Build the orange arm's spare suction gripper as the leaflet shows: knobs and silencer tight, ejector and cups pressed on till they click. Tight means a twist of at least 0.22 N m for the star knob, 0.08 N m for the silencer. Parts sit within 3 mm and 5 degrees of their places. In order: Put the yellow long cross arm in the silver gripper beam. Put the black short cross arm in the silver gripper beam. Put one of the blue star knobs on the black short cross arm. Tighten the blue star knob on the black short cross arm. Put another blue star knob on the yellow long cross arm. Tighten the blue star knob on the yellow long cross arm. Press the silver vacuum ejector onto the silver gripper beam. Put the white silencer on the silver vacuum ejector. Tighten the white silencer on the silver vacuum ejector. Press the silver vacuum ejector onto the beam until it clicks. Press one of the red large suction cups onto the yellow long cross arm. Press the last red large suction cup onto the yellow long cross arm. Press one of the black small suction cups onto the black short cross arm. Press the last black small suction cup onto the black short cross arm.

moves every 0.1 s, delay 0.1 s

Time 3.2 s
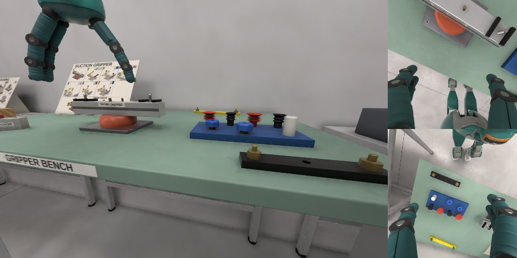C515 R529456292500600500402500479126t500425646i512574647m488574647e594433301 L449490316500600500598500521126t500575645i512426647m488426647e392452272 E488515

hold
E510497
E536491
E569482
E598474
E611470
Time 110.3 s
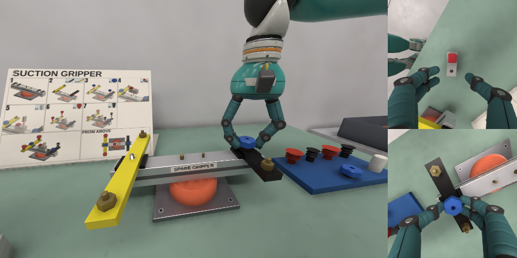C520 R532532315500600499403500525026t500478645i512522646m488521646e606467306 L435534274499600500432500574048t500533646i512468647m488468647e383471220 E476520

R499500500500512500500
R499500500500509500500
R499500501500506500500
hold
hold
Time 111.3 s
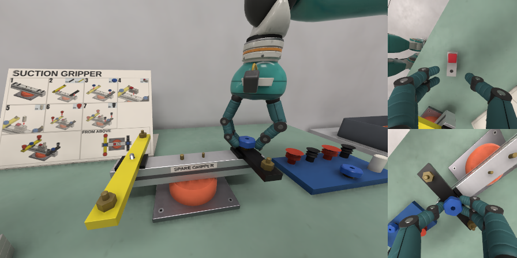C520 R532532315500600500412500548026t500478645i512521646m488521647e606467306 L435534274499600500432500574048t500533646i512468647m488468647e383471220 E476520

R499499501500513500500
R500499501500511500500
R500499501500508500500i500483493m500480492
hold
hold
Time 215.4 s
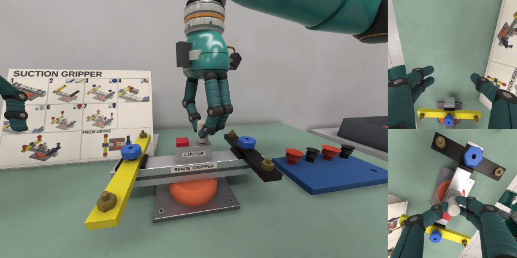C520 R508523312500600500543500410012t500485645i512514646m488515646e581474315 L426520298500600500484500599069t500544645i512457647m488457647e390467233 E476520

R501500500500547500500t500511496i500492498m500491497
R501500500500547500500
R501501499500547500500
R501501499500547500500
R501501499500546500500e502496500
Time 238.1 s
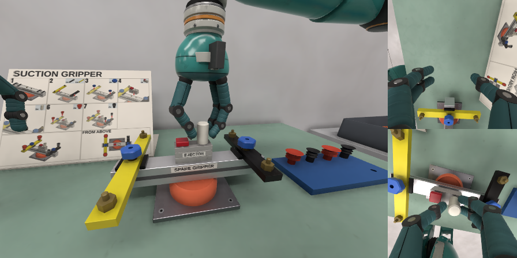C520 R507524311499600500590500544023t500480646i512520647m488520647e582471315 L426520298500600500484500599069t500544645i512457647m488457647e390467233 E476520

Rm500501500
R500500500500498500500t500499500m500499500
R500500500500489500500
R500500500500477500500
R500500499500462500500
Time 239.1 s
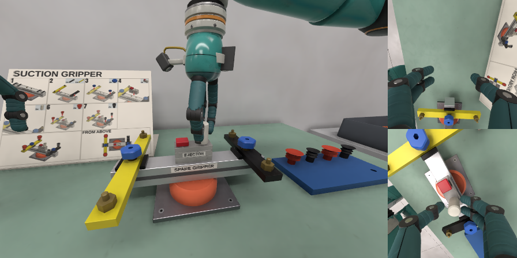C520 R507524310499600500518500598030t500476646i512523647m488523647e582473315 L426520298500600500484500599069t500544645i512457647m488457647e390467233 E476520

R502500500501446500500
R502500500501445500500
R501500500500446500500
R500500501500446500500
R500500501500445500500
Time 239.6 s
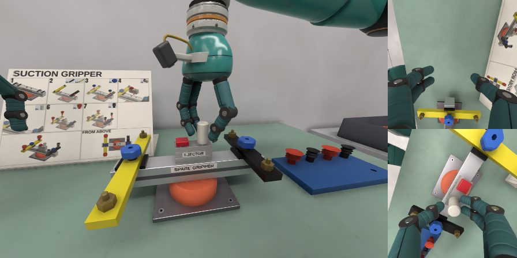C520 R508524310500600500426500567030t500476646i512523647m488523647e582473315 L426520298500600500484500599069t500544645i512457647m488457647e390467233 E476520

R500500501500445499500
R501500502500445499500
R500500502500445500500
R500500501500446500500e500498500
R500500501500445500500
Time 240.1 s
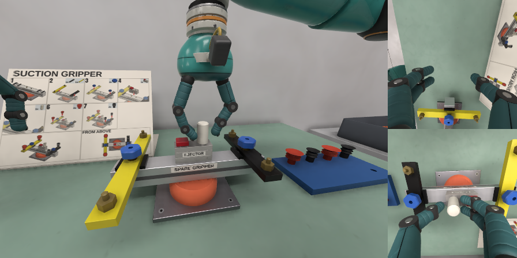C520 R508524311500600500404500472030t500476646i512523647m488523647e582475315 L426520298500600500484500599069t500544645i512457647m488457647e390467233 E476520

R499500501500446500500
R499501501500446500500
R499500501500445500500
R499500500500445500500
R499500500500446500500
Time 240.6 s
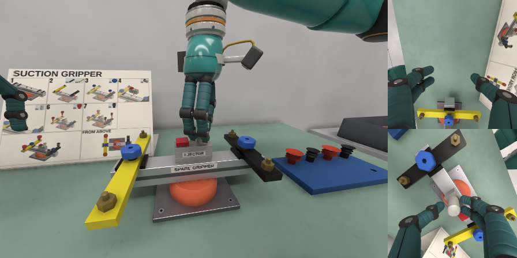C520 R508524312500600500483500401030t500476646i512523647m488523647e581475315 L426520298500600500484500599069t500544645i512457647m488457647e390467233 E476520

R499500500500446500500
R499500500500446500500e499498500
R499500499500445500500
R499499499500445500500
R499500499500448500500
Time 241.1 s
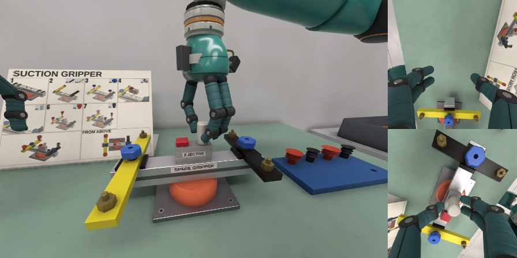C520 R507524311500600500575500434030t500476646i512523647m488523647e581475315 L426520298500600500484500599069t500544645i512457647m488457647e390467233 E476520

R499500499500457500500
R500500499500469500500
R500500500500483500500
R500500500500494500500
hold
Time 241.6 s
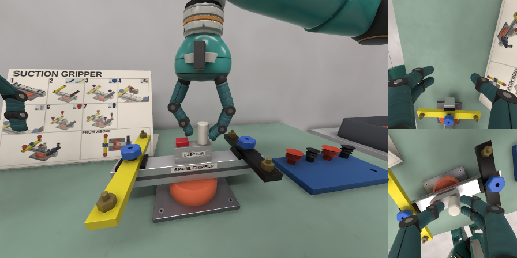C520 R507524311500600500599500487030t500476646i512523647m488523647e581476315 L426520298500600500484500599069t500544645i512457647m488457647e390467233 E476520

hold
Rt500505500i500494500m500495500
hold
Rt500505500i500494500m500495500
Rt500505500i500494500m500495500
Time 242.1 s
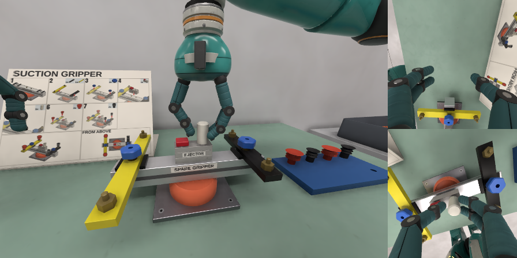C520 R507524311500600500599500487020t500481646i512518647m488519647e581476315 L426520298500600500484500599069t500544645i512457647m488457647e390467233 E476520

Rt500505500i500499500m500495500
Rt500505500m500495500
Rt500501500i500498499m500499500
Rt500505498i500493498m500496498
Rt500508496i500490497m500493497
Rt500509496m500492497
Rt500509496i500491497m500492497
Ri500491497
R500499500500505500500t500509496m500492497
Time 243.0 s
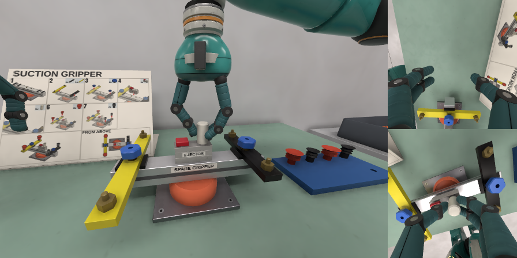C520 R507524311500600500599500487013t500485645i512515647m488515647e581476315 L426520298500600500484500599069t500544645i512457647m488457647e390467233 E476520

R500499500500515500500i500490497
R500499501500527500500t500510496
R501500501500539500500m500491497
R501500501500545500500e502496500
R501500500500548500500t500511496
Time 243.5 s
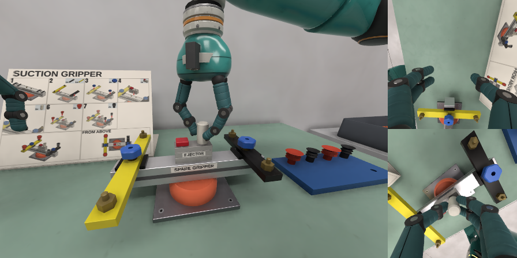C520 R507524311500600500587500451013t500485645i512515647m488515646e581476315 L426520298500600500484500599069t500544645i512457647m488457647e390467232 E476520

R501500500500547500500t500512495i500490496m500491497
R501500500500547500500t500513495i500489496
R501500500500548500500
R501500500500548500500
R501500499500547500500
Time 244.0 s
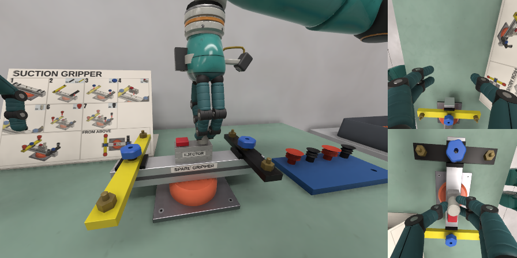C520 R508524311500600500517500402012t500485645i512514647m488514646e581475315 L426520298500600500484500599069t500544645i512457647m488457647e390467233 E476520

R501500499500548500500
R501500499500548500500e502496500
R501500498500548500500
R501500498500548500500
R501500498500548500500
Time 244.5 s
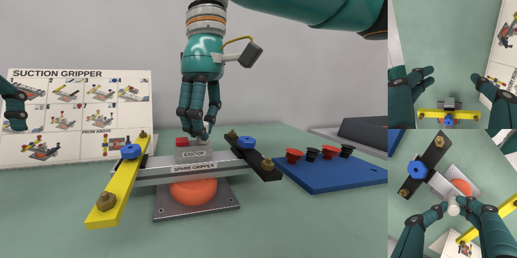C520 R508524311500600500435500424012t500485645i512514647m488514646e582474315 L426520298500600500484500599069t500544645i512457647m488457647e390467233 E476520

R501500498500548500500
R501500498500548500500
R500500498500547500500
R500500498500547500500
R499500498500548500500e500496500
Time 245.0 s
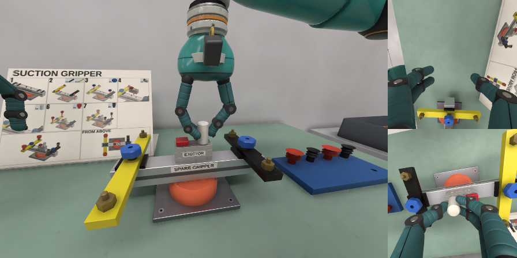C520 R508524311500600500400500503012t500485645i512514647m488514646e582474315 L426520298500600500484500599069t500544645i512457647m488457647e390467233 E476520

R499500498500548500500
R499500498500548500500
R499500498500548500500
R498500499500547501500
R498500499500547501500
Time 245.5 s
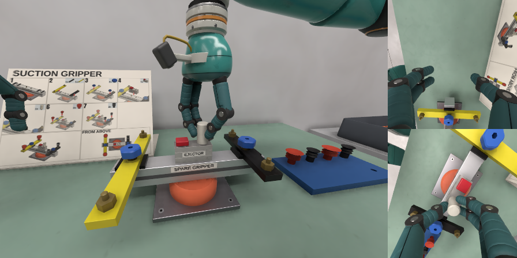C520 R508524310500600500440500580012t500485645i512514647m488514647e582473315 L426520298500600500484500599069t500544645i512457647m488457647e390467233 E476520

R498500499500548500500
R498500500500548500500
R498500500500547500500e500496500
R499500500500547501500
R499500501500548500500
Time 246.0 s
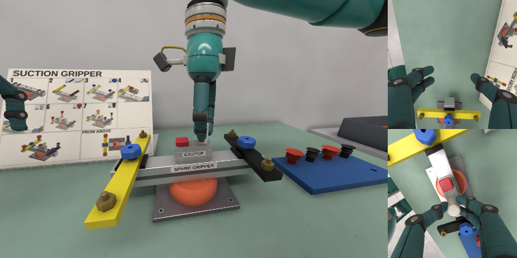C520 R508524310500600500532500595012t500485645i512515647m488515647e582472315 L426520298500600500484500599069t500544645i512457647m488457647e390467233 E476520

R499500501500548500500
R499500501500542500500
R500500500500532500500
R500500500500521500500
R500500500500510500500
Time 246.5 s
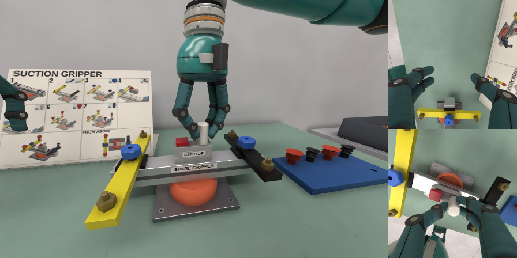C520 R507524311500600500588500548012t500485645i512515647m488514647e582472315 L426520298500600500484500599069t500544645i512457647m488457647e390467233 E476520

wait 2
Rt500510496i500492497m500493497
Rt500503499i500497499m500497499
Rt500499500i500501500m500501500
Rt500498500i500502500m500502500
Rt500497500i500503500m500503500
Rt500496500i500504500m500504500
Rt500493500i500507500m500507500
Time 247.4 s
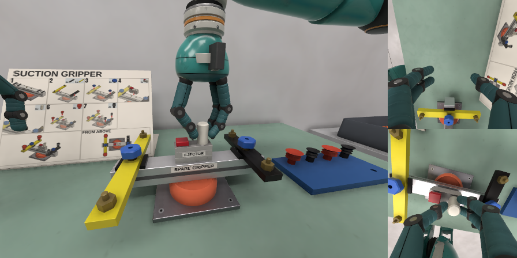C520 R507524311500600500590500544017t500483646i512517647m488517647e582472315 L426520298500600500484500599069t500544645i512457647m488457647e390467233 E476520

Rt500495500i500505500m500505500
hold
hold
R500500500500498500500
R500500500500489500500
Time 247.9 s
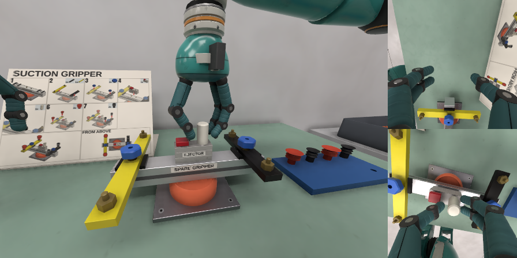C520 R507524311500600500590500544029t500477646i512523647m488523647e582472315 L426520298500600500484500599069t500544645i512457647m488457647e390467233 E476520

R500500500500477500500
R500500499500462500500
R500500499500451500500e501498500
R501500499500447500500
R501499500500446500500
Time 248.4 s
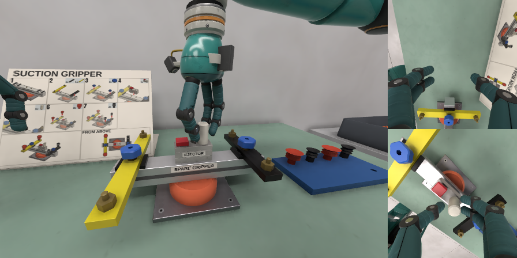C520 R507524310500600500546500589029t500477646i512523647m488523647e582472315 L426520298500600500484500599069t500544645i512457647m488457647e390467233 E476520

R501500500500446500500
R501500500500445500500
R501500500500445500500
R501500500500446500500
R500500500500446500500
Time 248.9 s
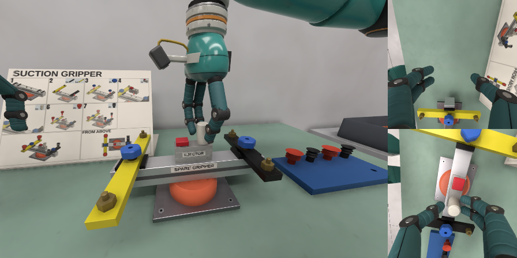C520 R508524310500600500449500586029t500477646i512523647m488523647e582473315 L426520298500600500484500599069t500544645i512457647m488457647e390467233 E476520

R500500501500446500500e500499500
R501500501500445500500
R501500501500445500500
R500500501500446500500
R500500502500446500500
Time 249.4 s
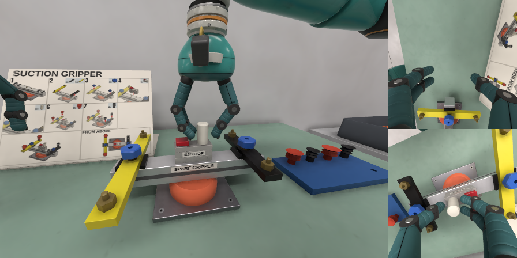C520 R508524311500600500400500492029t500477646i512523647m488523647e582474315 L426520298500600500484500599069t500544645i512457647m488457647e390467233 E476520

R500501502500446500500
R500501501500445500500
R500500501500445500500e499498500
R500500501501446500500
R499500501501445500500
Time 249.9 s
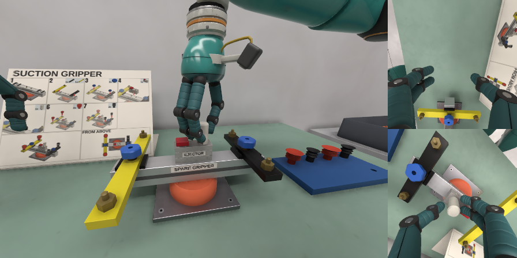C520 R508524311500600500454500411029t500477646i512523647m488523647e582474315 L426520298500600500484500599069t500544645i512457647m488457647e390467233 E476520

R499500500500445500500
R499500500500445500500
R499500500500446500500
R499500499500446500500
R498500499500445500500
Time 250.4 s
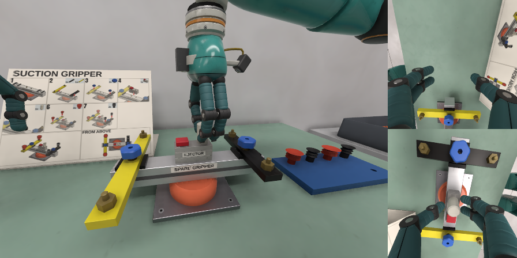C520 R508524311500600500552500414029t500477646i512523647m488523647e582476315 L426520298500600500484500599069t500544645i512457647m488457647e390467233 E476520

R499500499500446500500e498498500
R499500499500448500500
R500500499500457500500
R500500500500469500500
R500500500500483500500
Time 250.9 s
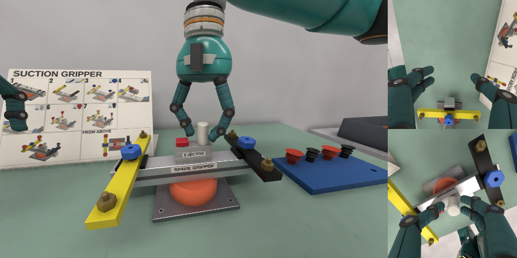C520 R507524311500600500598500482029t500477646i512523647m488523647e581476315 L426520298500600500484500599069t500544645i512457647m488457647e390467233 E476520

hold
R500500500
hold
Rt500505500i500494500m500495500
Rt500506500
Ri500494500m500495500
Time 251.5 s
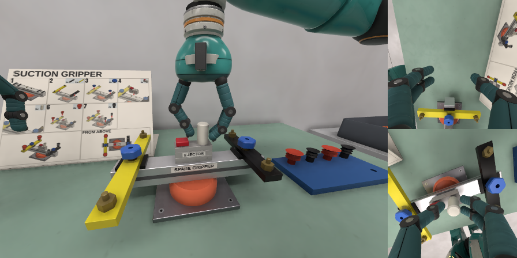C520 R507524311500600500599500487022t500480646i512519647m488520647e581476315 L426520298500600500484500599069t500544645i512457647m488457647e390467233 E476520

Rt500506500i500493500m500495500
Rt500506500i500494500m500495500
Rt500506500i500493500m500495500
Rt500503498i500496498m500498499
Rt500508496i500493496m500494497
Rt500513494i500489495m500491496
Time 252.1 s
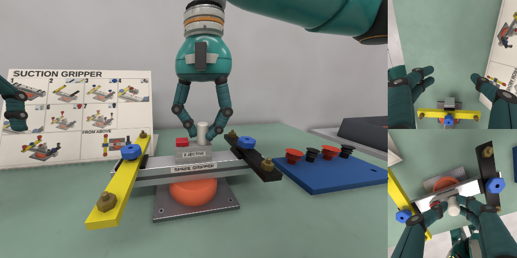C520 R507524311500600500599500487014t500484646i512515648m488516647e581476315 L426520298500600500484500599069t500544645i512457647m488457647e390467233 E476520

Rt500514494m500490496
Ri500489496
hold
R500499500500501500500
R500499500500509500500
R500499500500518500500
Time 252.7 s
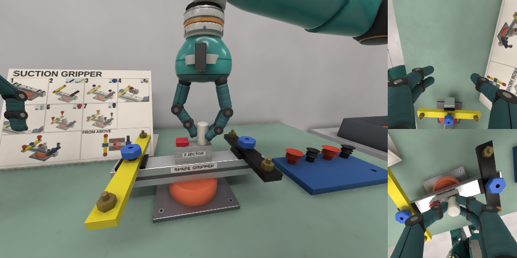C520 R507524311500600500599500484012t500485645i512514647m488515646e581476315 L426520298500600500484500599069t500544645i512457647m488457647e390467233 E476520

R500499500500529500500
R501499500500538500500
R501499500500542500500
R501499500500542500500
R501499500500543500500
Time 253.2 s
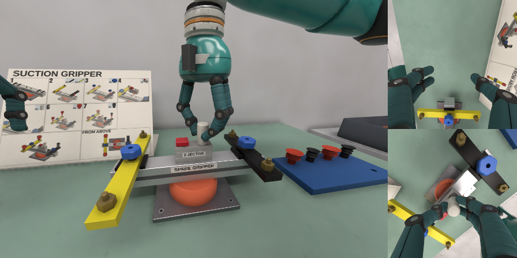C520 R507524311500600500576500436012t500485645i512514647m488515646e581476315 L426520298500600500484500599069t500544645i512457647m488457647e390467232 E476520

R501500500500542500500e501495500
R501500500500542500500
R501499500500542500500
R501499500500542500500
R501499499500543500500
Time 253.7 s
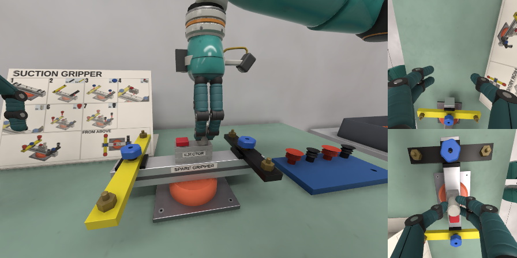C520 R508524312500600500508500400012t500485645i512514647m488515646e582475315 L426520298500600500484500599069t500544645i512457647m488457647e390467233 E476520

R501499499500543500500
R501499499500542500500
R501499499500542500500
R500499499500541500500
R500499499500534500500
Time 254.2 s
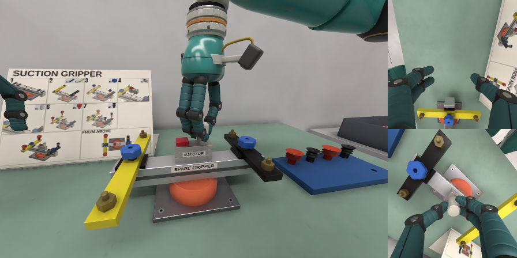C520 R508524311500600500429500430012t500485645i512514647m488515646e582475315 L426520298500600500484500599069t500544645i512457647m488457647e390467232 E476520

R500499499500524500500
R500499499500513500500
R500499499499505500500
hold
R500499499500500500500
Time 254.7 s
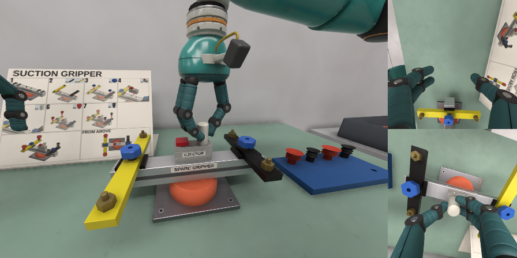C520 R508524311500600500411500454012t500485645i512514647m488515646e582475315 L426520298500600500484500599069t500544645i512457647m488457647e390467232 E476520

hold
R500499499500504500500
R500499499500509500500e500495500
R500499499500515500500
R500499499500519500500
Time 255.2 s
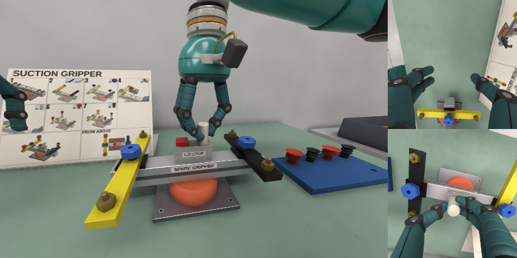C520 R508524311500600500409500460012t500485645i512513647m488515646e582474315 L426520298500600500484500599069t500544645i512457647m488457647e390467232 E476520

R500499499500520500500
R500499499500520500500
R500499500500521500500i500492497
R500499500500520500500
R500499501500517500500
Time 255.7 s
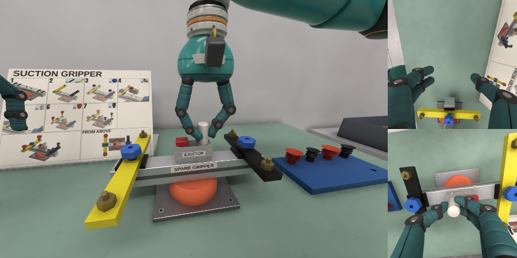C520 R508524311500600500400500495011t500485645i512511646m488516646e582474315 L426520298500600500484500599069t500544645i512457647m488457647e390467233 E476520

R500499501500512500500i500495498m500487496
R500499502500507500500
hold
hold
R500499502501510500500
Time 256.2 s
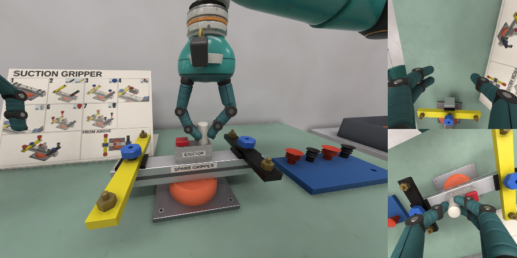C520 R508524310500600499401500513011t500486645i512510646m488517647e582474315 L426520298500600500484500599069t500544645i512457647m488457647e390467233 E476520

R499499502501520500500
R499499502500523500500
R500499502500522500500m500485495
R500500501500514500500
R501500500t500512495i500499499m500483493
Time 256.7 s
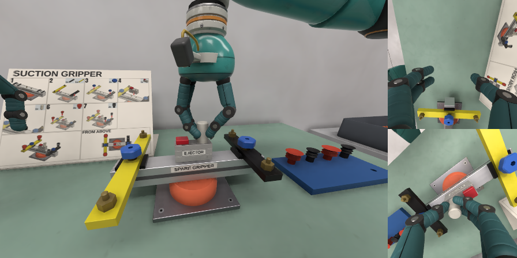C520 R508524310500600500410500545009t500487645i512508645m488518648e582474315 L426520298500600500484500599069t500544645i512457647m488457647e390467233 E476520

R501500500500501500500
hold
Rt500509496i500500501m500486495
Rt500503499i500500501m500495499
Rt500499500i500501500m500501500
Rt500498500i500502499m500502500
Rt500496500i500504500m500503500
Rt500496500i500505500m500503500
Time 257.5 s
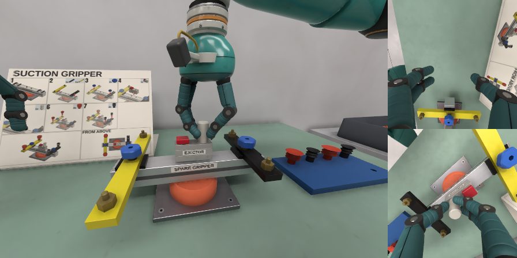C520 R508524310500600500411500546014t500485645i512509645m488521648e582474315 L426520298500600500484500599069t500544645i512457647m488457647e390467233 E476520

Rt500488500i500518501m500510499
Rt500488500i500522501m500508499
Ri500522500m500504499
Ri500508500
Ri500499501
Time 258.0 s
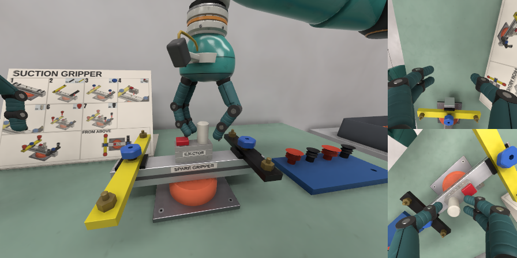C520 R508524311500600500411500546042t500472645i512533646m488529647e582474315 L426520298500600500484500599069t500544645i512457647m488457647e390467233 E476520

hold
hold
Ri500497500
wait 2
Ri500498499
R500500500500501500500t500497500i500501499m500502500
R500500500500504500500i500502500
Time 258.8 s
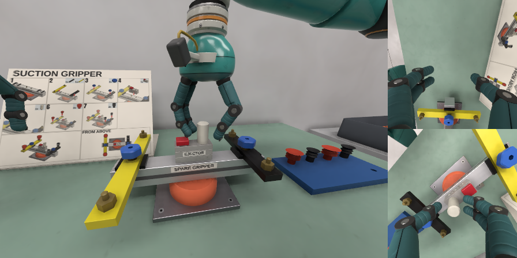C520 R508524310500600500411500546040t500471645i512528646m488529647e582474315 L426520298500600500484500599069t500544645i512457647m488457647e390467233 E476520

R499499500500508500500i500503500m500502500
R499499501500512500500
R499499501500516500500
R500500500500518500500i500501500
R499500499500518500500
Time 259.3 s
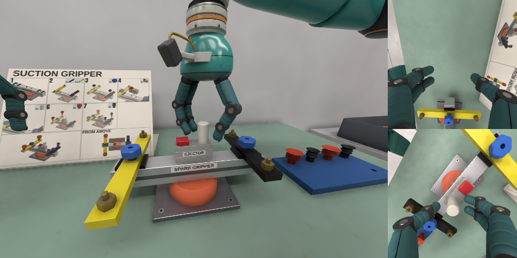C520 R508523311500600500423500564045t500469645i512530646m488530647e582474315 L426520298500600500484500599069t500544645i512457647m488457647e390467233 E476520

R499500500500518500500
R499499500500517500500
R498500499500517500500
R497501499500517500500e498497500
R497502500500517500500
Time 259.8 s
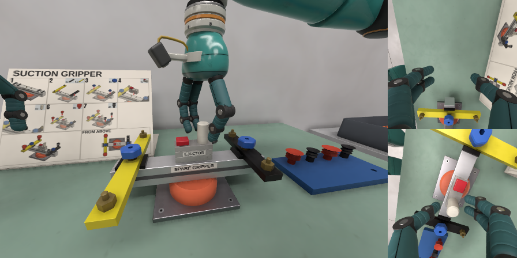C520 R507524310500600500448500586045t500468645i512531646m488530647e582473315 L426520298500600500484500599069t500544645i512457647m488457647e390467233 E476520

R496502500500517500500
R494506499500517500500
R492508499500516500500
R493509499500513500500
R494510499500510500500
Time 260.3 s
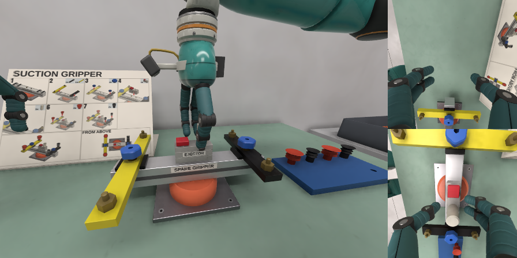C520 R504527310500600500479500598045t500468645i512531646m488530647e578475316 L426520298500600500484500599069t500544645i512457647m488457647e390467233 E476520

R497512499
R499512500
R500510500500500500500
R500507500
R500504500
